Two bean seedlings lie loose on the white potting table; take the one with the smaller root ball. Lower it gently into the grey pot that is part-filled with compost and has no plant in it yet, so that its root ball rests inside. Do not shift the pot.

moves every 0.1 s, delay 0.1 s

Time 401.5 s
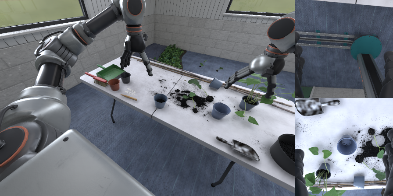C543 R608574344499600500416500554126t500425645i523574647m500574647r477574647e622550267 L488564371500600500584500446126t500576645i523426647m500426647r477426647e415542356

hold
B500500496
B500500487
B500500474
B500500461
B500500450
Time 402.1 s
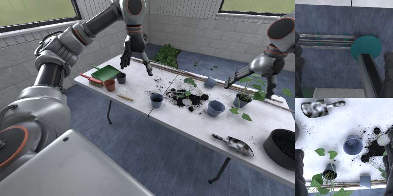C543 R611574342500600500417500556126t500425645i523574647m500574647r477574647e623550266 L491564371500600499583500445126t500576645i523426647m500426647r477426647e415542355

B500500442
B500500435
B500500430
B500500427
B500500427
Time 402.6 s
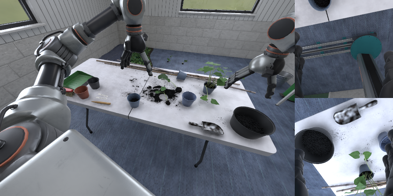C543 R615574338499600500419500559126t500425645i523574647m500574647r477574647e625550260 L496565371500600499581500442126t500576645i523426647m500426647r477426647e422543359

B500500429
B500500434
B500500441
B500500449
B500500460
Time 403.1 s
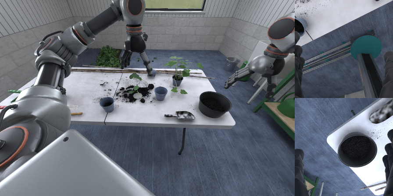C543 R613574337499600500419499558126t500425645i523574647m500574647r477574647e623550259 L494564370500600499582500442126t500576645i523426647m500426647r477426647e420542358

B500500472
B500500484
hold
hold
hold
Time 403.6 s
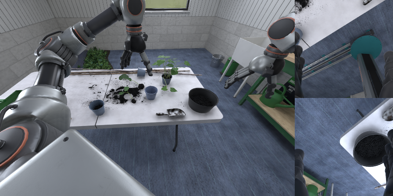C543 R608571342499600500416500555126t500425645i523574647m500574647r477574647e621548264 L488562370500600499584500446126t500576645i523426647m500426647r477426647e415540355

hold
hold
hold
Li500496498r500496498
Li500487494r500487494
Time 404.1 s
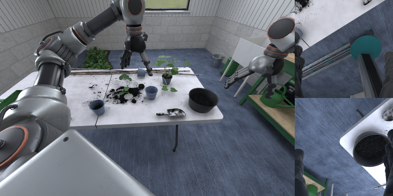C543 R609571342499600500417500555126t500425645i523574647m500574647r477574647e622548264 L489562370500600499584500445126t500576645i523426647m500426647r477426647e415540355

Li500481490r500481490
Li500477486r500477486
Li500483488r500483488
hold
hold
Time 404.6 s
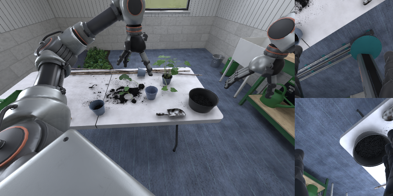C543 R609571342499600500417500555126t500425645i523574647m500574647r477574647e622548264 L489562370500600499584500445126t500576645i523398630m500426647r477398630e415540355

hold
L497510507499496500500t500498500m500502500e493498497
L493520515498492500500t500496501m500506502e489496495
L489530523497488500500t500487504i500502502m500521505r500502502e487497494
L486538530496484500500t500496500i500500499m500503500r500500499e490504496
L485543535496483500500t500493499m500504498
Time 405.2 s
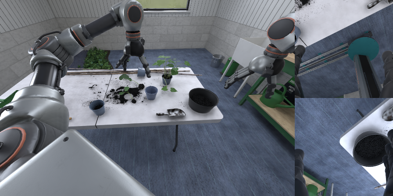C543 R609571342499600500417500555126t500425645i523574647m500574647r477574647e622548264 L486570376499600496589499455120t500571646i523398630m500434649r477398630e411539353

L485546537496482500500t500494498m500502497
L485545537496482500500t500493498m500507498
L485542536496482500500t500492499m500509499
L485542535496482500500t500492499m500511499
L485543534497482500500t500492500m500512500
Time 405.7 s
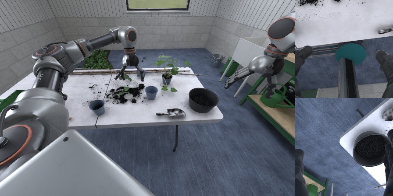C543 R609571342500600500417500555126t500425645i523574647m500574647r477574647e622547264 L477596397502599486600496492096t500559645i523402633m500445647r477402633e411549354

L485544534497481500500t500493500m500512500
L485544534496481500500t500493500m500512500
L487543532496483500500t500492500m500511500
L489542528497485501500t500492500m500506500
L491540523498486501500t500491500m500505500
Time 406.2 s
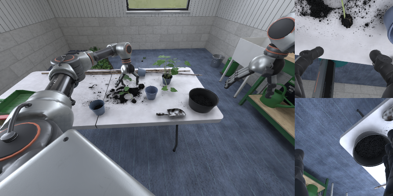C543 R609571342500600500417500555126t500425645i523574647m500574647r477574647e622547264 L469620416508597478597498526068t500549645i523402633m500463646r477402633e423559358

L492536520498487501500t500491500m500505500
L493530516499489500500t500491500m500505500
L495524512499492500500t500489500m500505500
L498513506m500502500
L501504502t500492498i500497497m500514497r500497497
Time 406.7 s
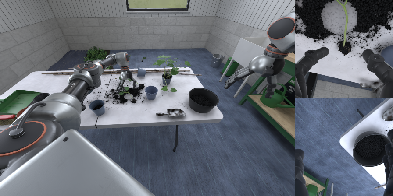C543 R609571342500600500417500555126t500425645i523574647m500574647r477574647e622547264 L465636424512596476590500544051t500538645i523402633m500469647r477402633e435567359

Lt500498500i500495496m500502500r500495496
L500500500t500498500m500502500
L500501499t500494500i500499499m500504500r500499499
L503507494t500496500i500497497m500500501r500497497
L506514489t500495500m500502501
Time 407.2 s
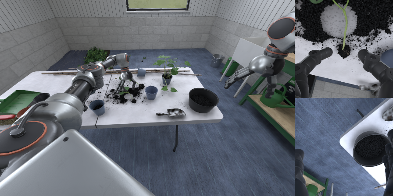C543 R609571342499600500417500555126t500425645i523574647m500574647r477574647e622547264 L465637425512596476589500545038t500531645i523400632m500475646r477400632e436567359

L506519488t500495500
L505520488t500497500i500497497m500505499r500497497
L505519490i500497497m500503500r500497497
L504516494t500495500m500505500
L502515496m500504500
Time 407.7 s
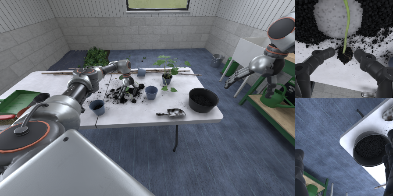C543 R609571342499600500417500555126t500425645i523574647m500574647r477574647e622547264 L468648418512596476589500545028t500525645i523401633m500479646r477401633e430572357

L501513497i500496496m500505500r500496496
L501508499t500495500
hold
L500500500t500497499i500497497m500504498r500497497
Lt500499500i500496496m500502500r500496496
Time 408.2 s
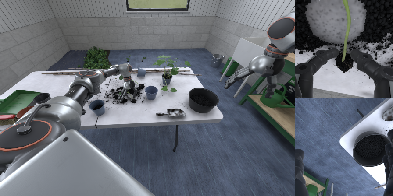C543 R609571342500600500417500555126t500425645i523574647m500574647r477574647e622547264 L469652417512596476589500545017t500519645i523402633m500484647r477402633e431574357

Lt500496500m500504500
Lm500503501
Lt500496500m500504500
Lt500496500m500505500
Lt500496500m500505500
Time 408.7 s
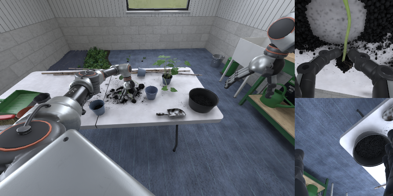C543 R609571342499600500417500555126t500425645i523574647m500574647r477574647e622547264 L469652417512596476589500545007t500515645i523402634m500490646r477402634e431574357

Lt500496500m500505500
Lt500496500m500502500
Lt500499500m500503499
Lt500498499i500498498m500506497r500498498
Lt500497499i500499499m500507497r500499499
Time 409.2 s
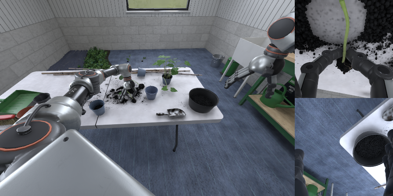C543 R609571342499600500417500555126t500425645i523574647m500574647r477574647e622547264 L469652417512596476589500545001t500512645i523402634m500492647r477402634e431574357

Li500500499r500500499
Li500499500r500499500
Li500499499m500505498r500499499
hold
Li500501501r500501501
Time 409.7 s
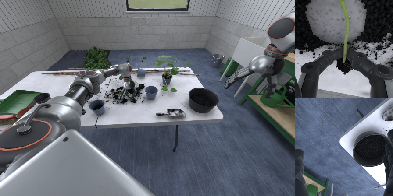C543 R609571342499600500417500555126t500425645i523574647m500574647r477574647e622547264 L469652417512596476589500545000t500512645i523404635m500494646r477404635e431574357

Li500503502r500503502
hold
Lt500498499i500500499m500503499r500500499
Lt500499500i500497498m500501500r500497498
Lt500501500i500498499m500499500r500498499
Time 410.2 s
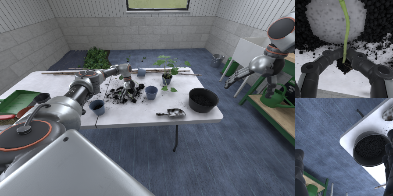C543 R609571342499600500417500555126t500425645i523574647m500574647r477574647e622547264 L469652417512596476589500545000t500512645i523407636m500493647r477407636e431574357

Lt500502500i500499500m500499500r500499500
Lt500503500m500498500
Lt500503500m500498500
Lt500505500i500498498m500493500r500498498
Lt500503500i500496496r500496496
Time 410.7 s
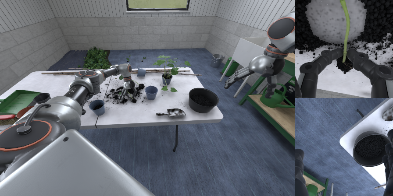C543 R609571342499600500417500555126t500425645i523574647m500574647r477574647e622547264 L469652417512596476589500545006t500515645i523404635m500491647r477404635e431574357

hold
hold
L500499500
L500498500
L500497500
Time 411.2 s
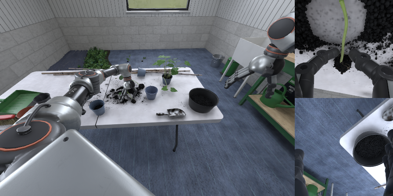C543 R609571342499600500417500555126t500425645i523574647m500574647r477574647e622547264 L469652417512596476589500545014t500517645i523405635m500485647r477405635e431574357

hold
hold
Lt500498500i500493494m500502500r500493494
Lt500494500m500506500
hold
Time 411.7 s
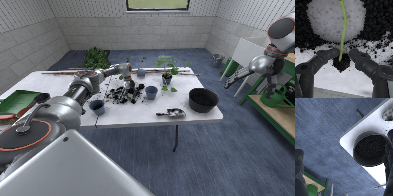C543 R609571342499600500417500555126t500425645i523574647m500574647r477574647e622547264 L469651417512596476589500545013t500516645i523403634m500486647r477403634e430574357

Lt500494500m500506500
Lt500494500m500506500
Lt500494500m500506500
Lt500497498m500506497
Li500501500m500507496r500501500
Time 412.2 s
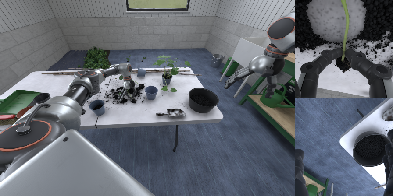C543 R609571342499600500417500555126t500425645i523574647m500574647r477574647e622547264 L469652417512596476589500545001t500510646i523400632m500491648r477400632e430574357

Li500502501r500502501
Lt500497498i500502501m500505497r500502501
hold
hold
Li500497498m500505498r500497498
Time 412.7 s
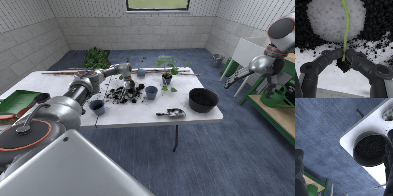C543 R609571342499600500417500555126t500425645i523574647m500574647r477574647e622547264 L469652417512596476589500545001t500511645i523407637m500492647r477407637e430574357

hold
hold
hold
hold
hold
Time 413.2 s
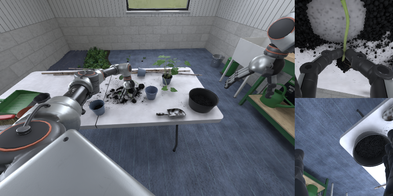C543 R609571342499600500417500555126t500425645i523574647m500574647r477574647e622547264 L469652417512596476589500545001t500511645i523404635m500492647r477404635e430574357

hold
hold
hold
hold
hold
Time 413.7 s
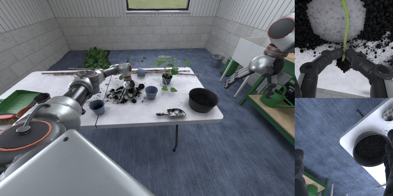C543 R609571342499600500417500555126t500425645i523574647m500574647r477574647e622547264 L469652417512596476589500545001t500511645i523404635m500492647r477404635e430574357

hold
hold
hold
hold
hold
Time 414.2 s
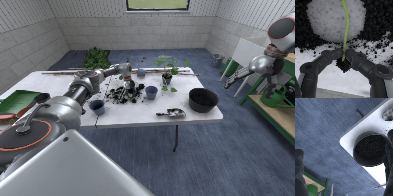C543 R609571342499600500417500555126t500425645i523574647m500574647r477574647e622547264 L469652417512596476589500545001t500511645i523404635m500492647r477404635e430574357

hold
hold
hold
hold
hold
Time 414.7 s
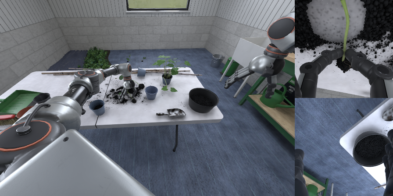C543 R609571342499600500417500555126t500425645i523574647m500574647r477574647e622547264 L469652417512596476589500545001t500511645i523404635m500492647r477404635e430574357

hold
hold
hold
hold
hold
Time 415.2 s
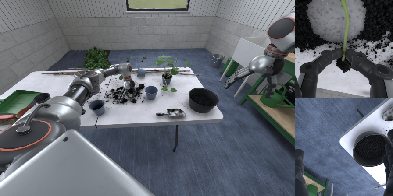C543 R609571342499600500417500555126t500425645i523574647m500574647r477574647e622547264 L469652417512596476589500545001t500511645i523404635m500492647r477404635e430574357

hold
hold
hold
hold
hold
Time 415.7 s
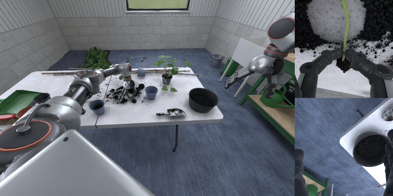C543 R609571342499600500417500555126t500425645i523574647m500574647r477574647e622547264 L469652417512596476589500545001t500511645i523404635m500492647r477404635e430574357

hold
hold
hold
hold
hold
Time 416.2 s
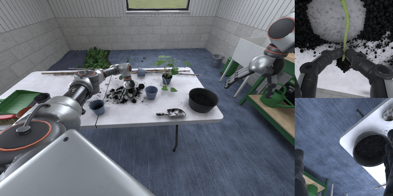C543 R609571342499600500417500555126t500425645i523574647m500574647r477574647e622547264 L469652417512596476589500545001t500511645i523404635m500492647r477404635e430574357

hold
hold
hold
hold
hold
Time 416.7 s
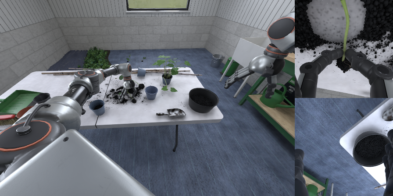C543 R609571342499600500417500555126t500425645i523574647m500574647r477574647e622547264 L469652417512596476589500545001t500511645i523404635m500492647r477404635e430574357

hold
hold
hold
hold
hold
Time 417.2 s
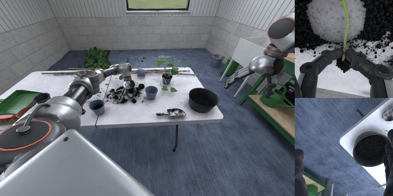C543 R609571342499600500417500555126t500425645i523574647m500574647r477574647e622547264 L469652417512596476589500545001t500511645i523404635m500492647r477404635e430574357

hold
hold
hold
hold
hold
